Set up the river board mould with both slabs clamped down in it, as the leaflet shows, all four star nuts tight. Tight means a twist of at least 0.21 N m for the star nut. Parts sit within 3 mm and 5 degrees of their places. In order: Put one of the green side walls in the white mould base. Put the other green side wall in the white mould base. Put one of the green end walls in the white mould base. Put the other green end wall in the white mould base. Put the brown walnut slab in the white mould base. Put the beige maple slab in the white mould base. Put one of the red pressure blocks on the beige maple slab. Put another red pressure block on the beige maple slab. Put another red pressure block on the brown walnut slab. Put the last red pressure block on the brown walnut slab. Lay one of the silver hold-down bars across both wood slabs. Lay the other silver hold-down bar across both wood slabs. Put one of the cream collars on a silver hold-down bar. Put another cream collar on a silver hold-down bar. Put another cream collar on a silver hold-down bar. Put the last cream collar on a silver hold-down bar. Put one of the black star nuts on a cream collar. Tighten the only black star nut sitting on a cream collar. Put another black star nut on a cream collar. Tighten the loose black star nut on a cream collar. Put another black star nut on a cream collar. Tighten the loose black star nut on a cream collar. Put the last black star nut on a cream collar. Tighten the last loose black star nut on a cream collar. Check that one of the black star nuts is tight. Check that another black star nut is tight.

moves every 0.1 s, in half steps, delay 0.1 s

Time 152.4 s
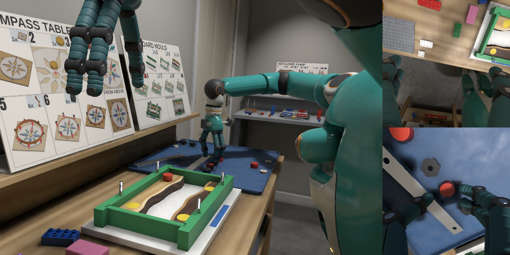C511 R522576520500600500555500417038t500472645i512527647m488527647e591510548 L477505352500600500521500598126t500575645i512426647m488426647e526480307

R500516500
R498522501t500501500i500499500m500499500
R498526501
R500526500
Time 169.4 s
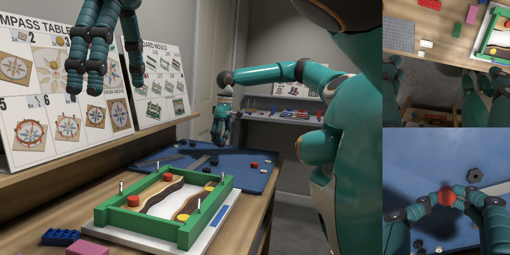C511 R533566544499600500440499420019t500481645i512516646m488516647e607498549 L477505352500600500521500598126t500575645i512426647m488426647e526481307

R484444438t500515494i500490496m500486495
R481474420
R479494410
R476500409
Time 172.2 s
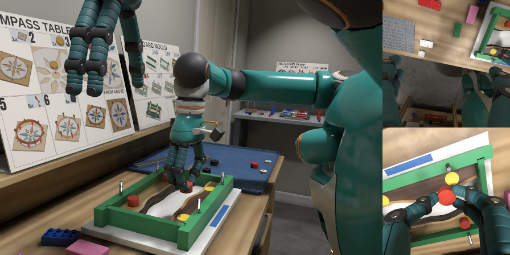C511 R501562410500600500440500420018t500481645i512516646m488516647e529511480 L477505351500600500521500598126t500575645i512426647m488426647e526481307

R499546494
R500532500
R500518500
hold
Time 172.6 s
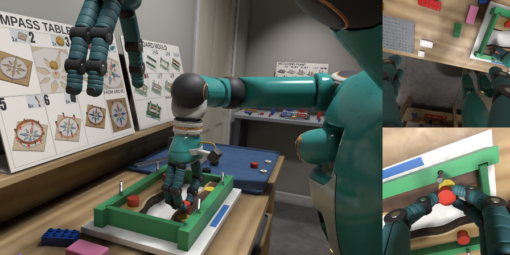C511 R500571408500600499440499420018t500481645i512516646m488516647e529517477 L477505352500600500521500598126t500575645i512426647m488426647e526481307

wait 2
R500502500
R499504498
R501506497
R503508496
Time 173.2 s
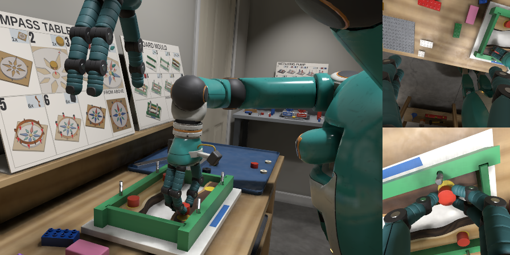C511 R500572408500600499440499420018t500481645i512516646m488516647e529518477 L477505352500600500521500598126t500575645i512426647m488426647e526481307

R503506496
R501504497
R500504500
R500506500
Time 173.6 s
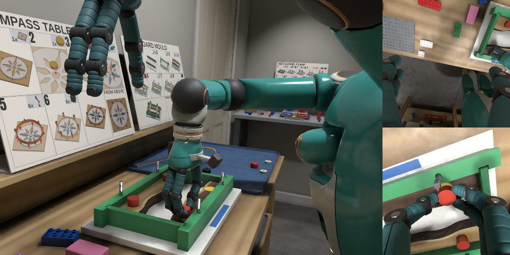C511 R500573407500600499440499420018t500481645i512516646m488516647e529518476 L477505352500600500521500598126t500575645i512426647m488426647e526481307

R500504500
R502504499
R502504499
R500506500
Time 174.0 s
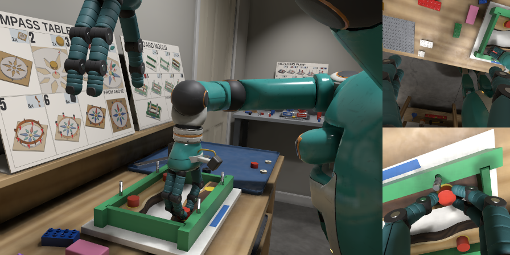C511 R500574407500600499440499420018t500481645i512516646m488516646e529519476 L477505352500600500521500598126t500575645i512426647m488426647e526481307

R500500500
hold
hold
hold
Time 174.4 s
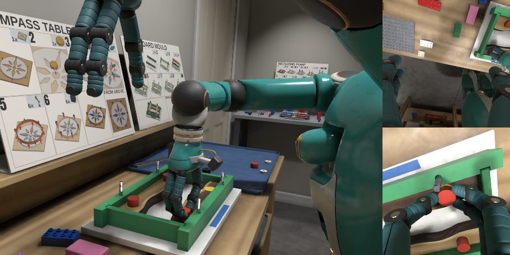C511 R500574407500600499440499420018t500481645i512516646m488516646e529519476 L477505352500600500521500598126t500575645i512426647m488426647e526481307

hold
hold
Rt500512496i500493498m500487495
Rt500505498i500497499m500494498
Rt500499500i500501500m500501500
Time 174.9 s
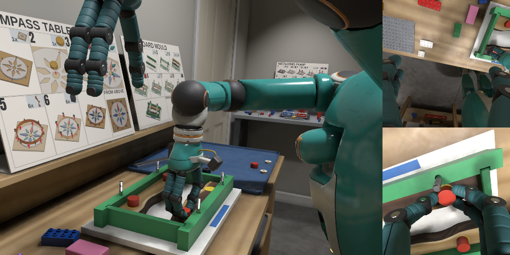C511 R500574407500600499440499420019t500481645i512516646m488516646e529519476 L477505352500600500521500598126t500575645i512426647m488426647e526481307

Rt500498500i500502500m500502500
Rt500497500i500503500m500503500
Rt500496500i500504500m500504500
Rt500494500i500508500m500509500
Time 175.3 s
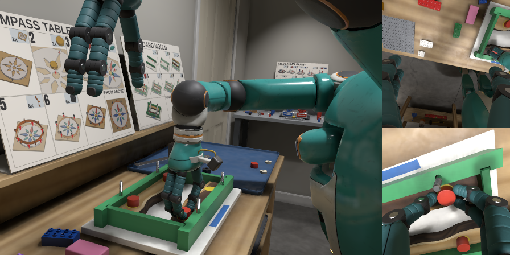C511 R500574407500600499440499420024t500478645i512519646m488518647e529519476 L477505352500600500521500598126t500575645i512426647m488426647e526481307

Rt500496500m500507500
hold
hold
hold
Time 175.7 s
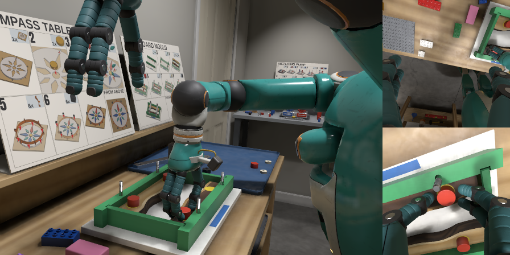C511 R500574407500600499440499420036t500473645i512526646m488526647e529519476 L477505352500600500521500598126t500575645i512426647m488426647e526481307

hold
R500492500
R500482500
R498466501
R499450503502500499500
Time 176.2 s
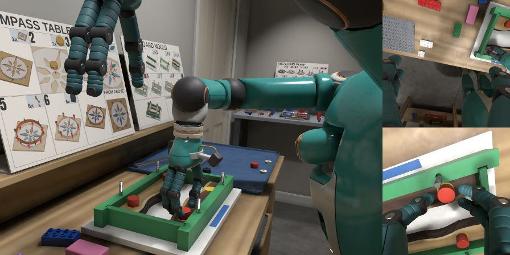C511 R500571407500600499440499420036t500473645i512526646m488526647e529518476 L477505352500600500521500598126t500575645i512426647m488426647e526481307

R505434509
R513430520
R525452545
R537484569
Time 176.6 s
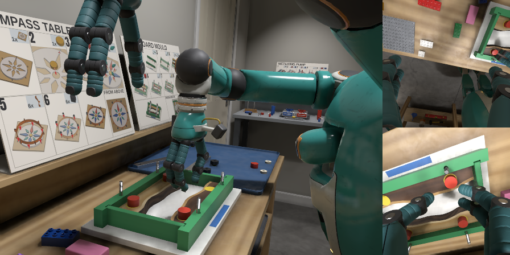C511 R502557411500600500441500420036t500473645i512526646m488526647e529511478 L477505351500600500521500598126t500575645i512426647m488426647e526481307

R541500580
R541500580e524500582
R542500577
R543500579
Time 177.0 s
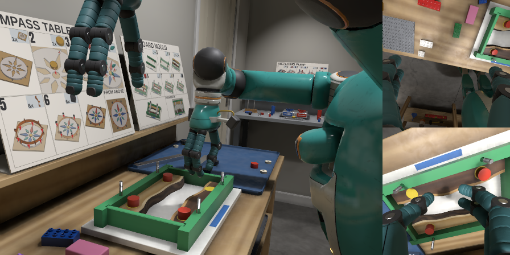C511 R511556428499600500440499420036t500473645i512526646m488526647e533511496 L477505352500600500521500598126t500575645i512426647m488426647e526481307

R542500582
R541500585m500501500
R543500584
R545502583
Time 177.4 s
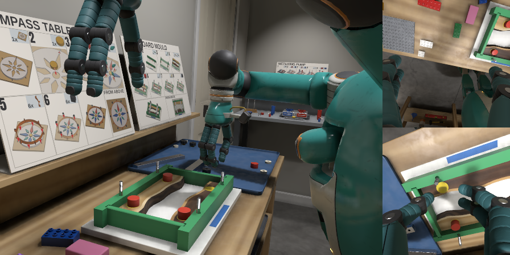C511 R521556446499600500440499420036t500473645i512526646m488526647e542512514 L477505352500600500521500598126t500575645i512426647m488426647e526481307

R544504581
R541504580
R540502578
R539500577
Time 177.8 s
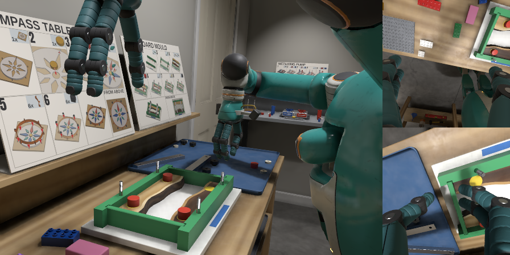C511 R530557465499600500440499420037t500473645i512526646m488527647e557512531 L477505352500600500521500598126t500575645i512426647m488426647e526481307

R542500577
R542502577
R543500579
R540498583e611456533
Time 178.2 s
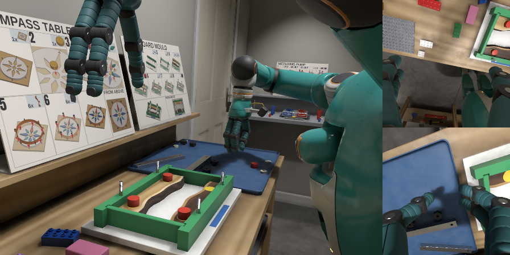C511 R540557482500600500440500420037t500473645i512526646m488527647e577508543 L477505352500600500521500598126t500575645i512426647m488426647e526481307

R540500583
R539502581t500499500i500501500
R541504580
R541504580
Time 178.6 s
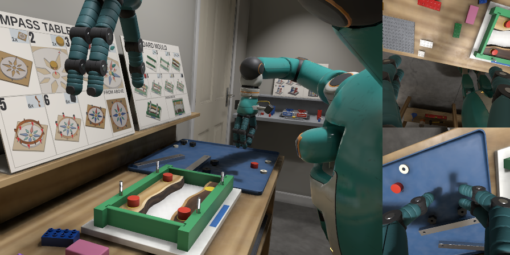C511 R549557500500600500440500420037t500473645i512526646m488527647e602498549 L477505352500600500521500598126t500575645i512426647m488426647e526480307

R543504579
R543504579
R543506579
R540514578e559458465
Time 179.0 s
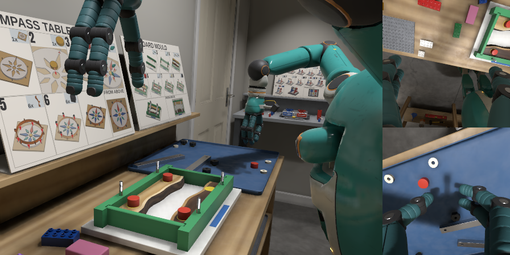C511 R558559518500600500440500420038t500472645i512527646m488527647e624482543 L477505352500600500521500598126t500575645i512426647m488426647e526480307

R530540559
R520564539
R509566518
R502556504
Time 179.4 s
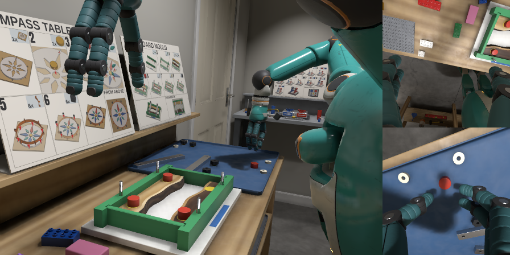C511 R564569530500600500440500420038t500472645i512527646m488527647e631477539 L477505352500600500521500598126t500575645i512426647m488426647e526481307

R499540498
R500522500
R502510499
hold
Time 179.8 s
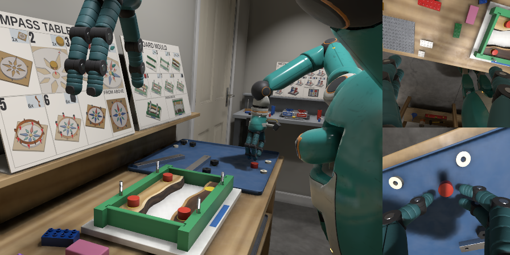C511 R564576530500600500440500420038t500472645i512527646m488527647e628480541 L477505352500600500521500598126t500575645i512426647m488426647e526481307

R500500500
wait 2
R500504500
R501508502
R499516503
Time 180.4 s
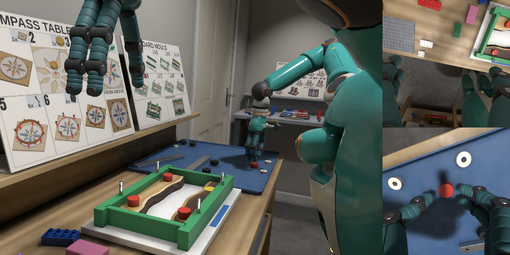C511 R564577530500600500440500420038t500472645i512527646m488527647e628480542 L477505352500600500521500598126t500575645i512426647m488426647e526481307

R499524503t500501500m500499500
R501526502i500499500
R501524502501502502500
R501520502
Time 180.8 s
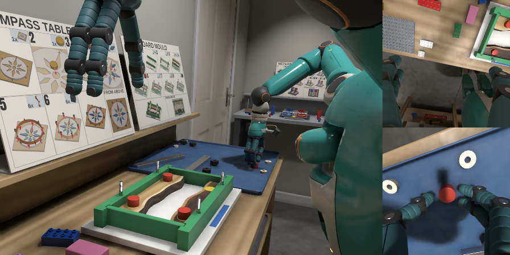C511 R565582530500600500440500420037t500473645i512527646m488526647e626482543 L477505352500600500521500598126t500575645i512426647m488426647e526481307

R501512502500500500500
R501504502
hold
Rt500504500i500497500m500496500
Rt500505500i500496500m500495500
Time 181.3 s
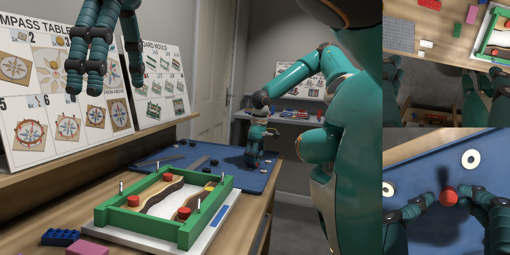C511 R565584530500600500440500420036t500473645i512526646m488526647e625484543 L477505352500600500521500598126t500575645i512426647m488426647e526481307

Ri500496500m500495500
Rt500505500i500496500m500495500
Rt500505500i500496500m500495500
Rt500505500i500496500m500495500
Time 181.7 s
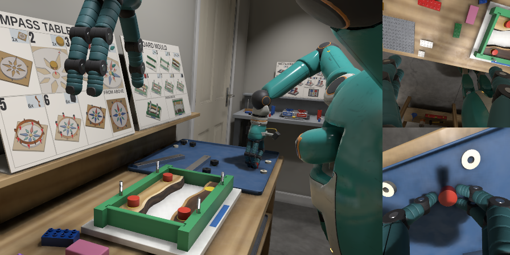C511 R565584530500600500440500420025t500479645i512521646m488520647e625484543 L477505352500600500521500598126t500575645i512426647m488426647e526481307

Rt500505500i500496500m500495500
Rt500501500i500501500m500499500
Rt500506498i500496499m500495498
R500502500t500512495i500492497m500491496
Rt500516493i500488496m500488495
Rt500515494
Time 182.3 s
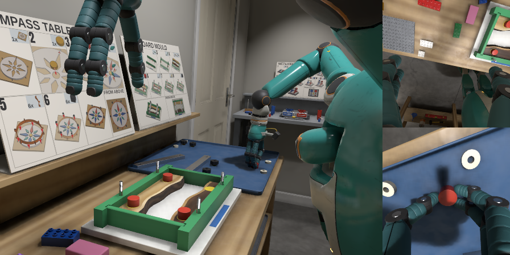C511 R565584530500600500440500420020t500482646i512519646m488518647e625484543 L477505352500600500521500598126t500575645i512426647m488426647e526481307

Rm500488496
hold
hold
R500492500
R499480498
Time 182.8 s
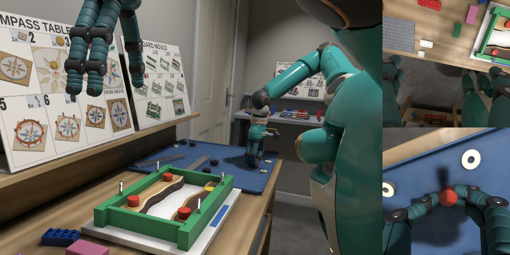C511 R565584530500600500440500420019t500482645i512519646m488517646e625484543 L477505352500600500521500598126t500575645i512426647m488426647e526481307

R496464497
R495450496
R495432494
R493420490
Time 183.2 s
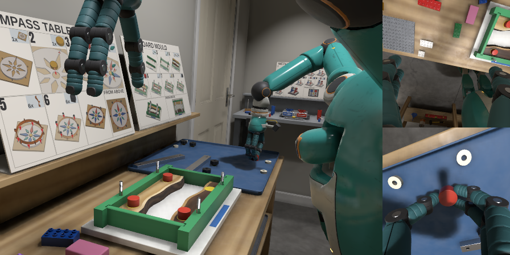C511 R564575530500600500440500420019t500482645i512519646m488517646e628480541 L477505352500600500521500598126t500575645i512426647m488426647e526481307

R485422474
R474434457
R463462440
R456484428
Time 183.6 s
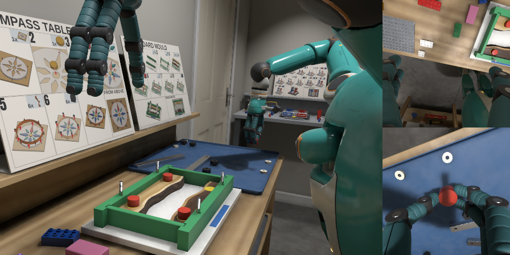C511 R560559523499600501440500420019t500482645i512519646m488517646e630478540 L477505352500600500521500598126t500575645i512426647m488426647e526481307

R453496425
R453498425
R455500424e402568523
R455500422
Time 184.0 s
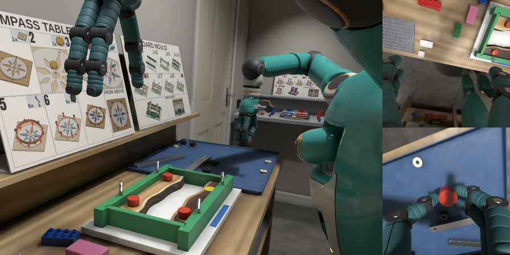C511 R549558506500600500440500420019t500483645i512519646m488517646e613491548 L477505352500600500521500598126t500575645i512426647m488426647e526481307

R453500421
R453500421497500499500
R454500423
R455500422
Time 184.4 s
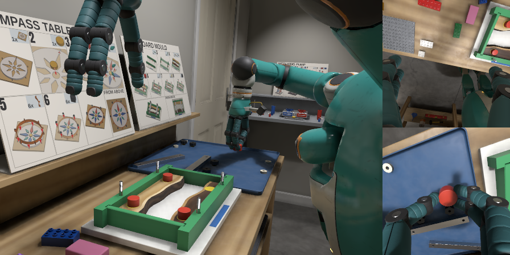C511 R539558488500600500440500420019t500483645i512519646m488517646e589505547 L477505352500600500521500598126t500575645i512426647m488426647e526481307

R455500422
R455500422
R456500423
R456498423
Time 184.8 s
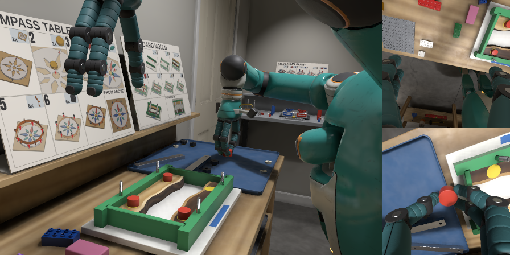C511 R529558471500600500440500420019t500483645i512519646m488517646e566512538 L477505352500600500521500598126t500575645i512426647m488426647e526481307

R455498422
R457502425
R465524440
R475544455
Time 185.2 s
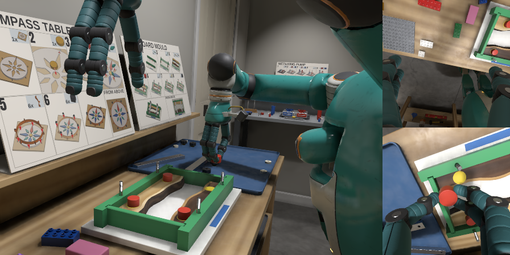C511 R519558454500600500440500420019t500483645i512519646m488517646e549514523 L477505351500600500521500598126t500575645i512426647m488426647e526481307

R488554477e486524482
R496552493
R500538500
R501522502
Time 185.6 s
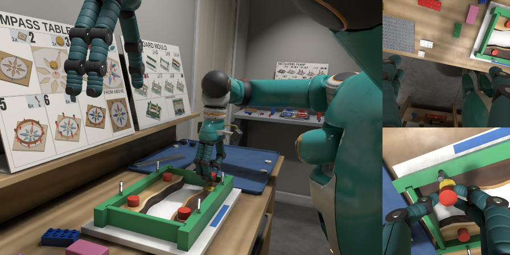C511 R517569450500600500440500420019t500483645i512519646m488517646e545520518 L477505352500600500521500598126t500575645i512426647m488426647e526481307

hold
hold
R500500500
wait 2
R502504499
R501508497
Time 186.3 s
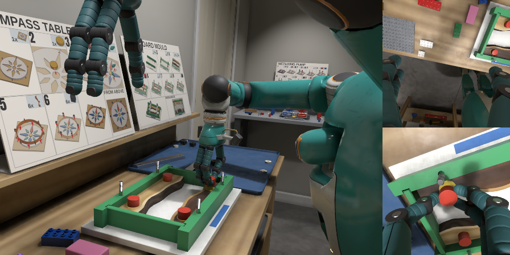C511 R517571450500600499440499420019t500483645i512519646m488517646e546521519 L477505352500600500521500598126t500575645i512426647m488426647e526481307

R501510497
R501508497
R501506497
R501504497
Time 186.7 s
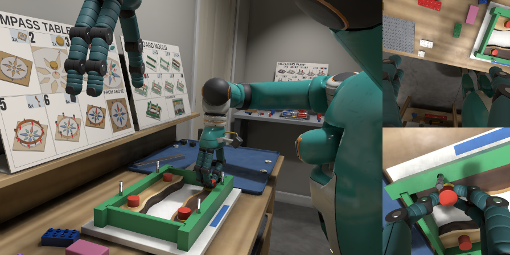C511 R517573449500600499440500420019t500483645i512519646m488517646e546523518 L477505352500600500521500598126t500575645i512426647m488426647e526481307

R500504500
R500504500
R500504500
R500506500
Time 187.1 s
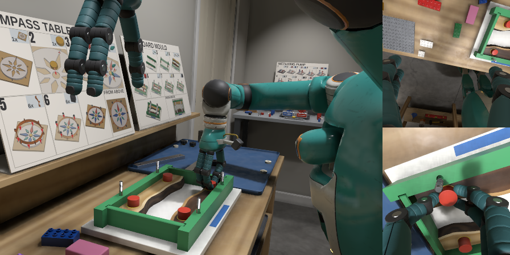C511 R518574449500600499440499420019t500483645i512519646m488517646e546523518 L477505352500600500521500598126t500575645i512426647m488426647e526481307

R500506500
R500500500
hold
hold
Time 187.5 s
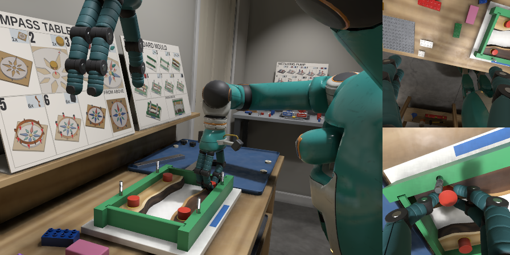C511 R518575449500600499440499420019t500483645i512519646m488517646e546523518 L477505352500600500521500598126t500575645i512426647m488426647e526481307

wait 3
Rt500511496i500492497m500491497
Rt500504499i500497499m500497499
Rt500499500i500501500m500501500
Rt500498500i500502500m500502500
Rt500497500i500503500m500503500
Rt500496500i500504500m500504500
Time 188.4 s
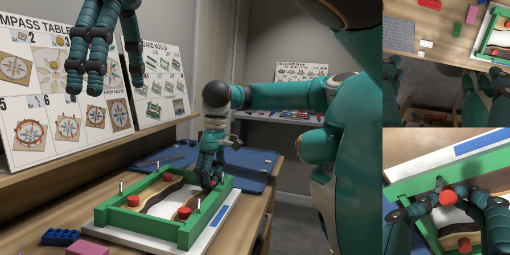C511 R518575449500600499440499420022t500481645i512520646m488519647e546523518 L477505352500600500521500598126t500575645i512426647m488426647e526481307

Rt500493500i500507500m500507500
Ri500504500
Rm500504500
hold
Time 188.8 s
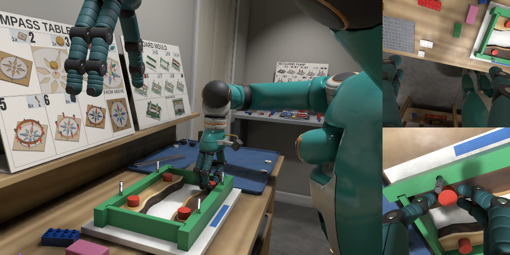C511 R517575449500600499440499420034t500475645i512526646m488525647e546523518 L477505352500600500521500598126t500575645i512426647m488426647e526481307

hold
hold
R500492500
R502482499
R502466499
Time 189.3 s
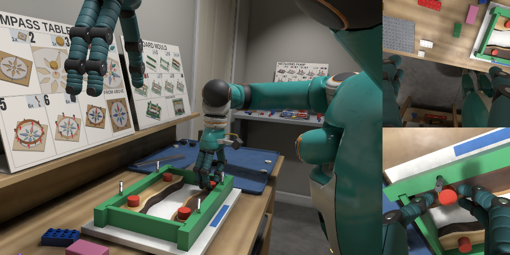C511 R518573449500600499440499420036t500473645i512526646m488526647e546523518 L477505352500600500521500598126t500575645i512426647m488426647e526481307

R499450503
R498436510503504501500
R497432520503510501500e505448511
R498456539500520500500
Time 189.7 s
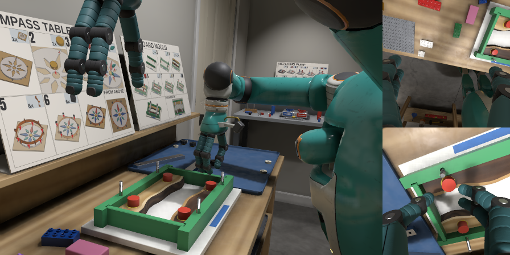C511 R517561451499600500438500421036t500473645i512526646m488526647e545517518 L477505352500600500521500598126t500575645i512426647m488426647e526481307

R496486558499528498500
R495502565499532498500
R494502564500532500500t500499500i500501500m500501500
R494502559500530500500
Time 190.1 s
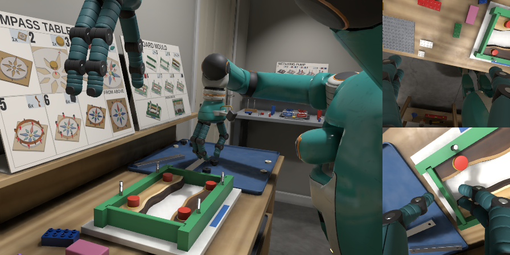C511 R517558463500600500423500436036t500473645i512526646m488526647e552512526 L477505352500600500521500598126t500575645i512426647m488426647e526481307

R493502560500532500500
R494504564502532499500
R496504567502532499500t500499500
R495502565501530502500e542488530
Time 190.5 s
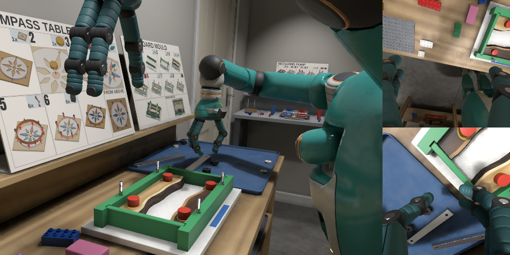C511 R515558477500600500410500457038t500472645i512527646m488527647e560511534 L477505352500600500521500598126t500575645i512426647m488426647e526481307

R494502564501530502500i500501500m500501500
R495502565500532500500
R495502565500532500500
R493500564500532500500
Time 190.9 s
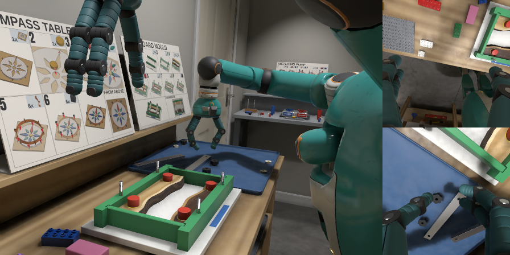C511 R514559492500600500402500480039t500471645i512527646m488528647e569510540 L477505352500600500521500598126t500575645i512426647m488426647e526481307

R493502564500532500500t500499500i500501500
R493500564500532500500
R492500563500530500500
R494502564503530501500
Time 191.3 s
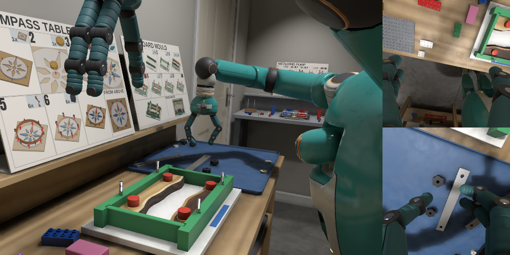C511 R512559506500600500400500505040t500471645i512528646m488528647e576508543 L477505352500600500521500598126t500575645i512426647m488426647e526481307

R496504563503532501500t500499500m500501500
R495510565500532500500
R494522564500530500500
R496548549500522500500e514506506
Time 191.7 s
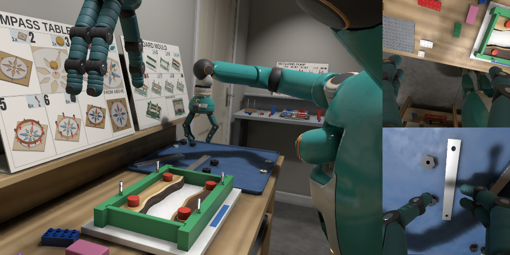C511 R511561520500600500404500528042t500470645i512528646m488528647e581508545 L477505352500600500521500598126t500575645i512426647m488426647e526481307

R499570530500514500500
R500568513
R499554503
R499536498
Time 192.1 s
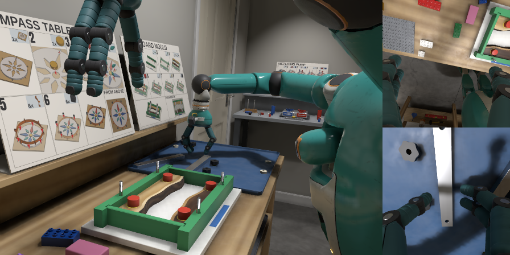C511 R511574526500600500407500537042t500470645i512528646m488529647e583511546 L477505352500600500521500598126t500575645i512426647m488426647e526481307

R499524498
hold
R500504500
hold
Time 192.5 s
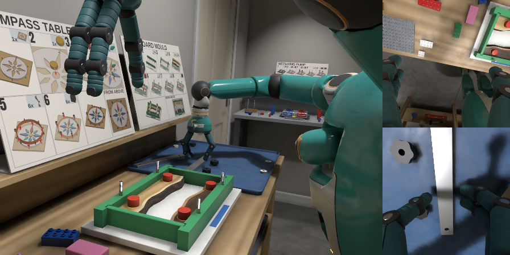C511 R511579526500600500407500537042t500470645i512528646m488529647e582514546 L477505352500600500521500598126t500575645i512426647m488426647e526481307

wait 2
R502502499
R502504499t500501500m500499500
R502506499500502500500
R502510499
R502510499t500501500m500499500
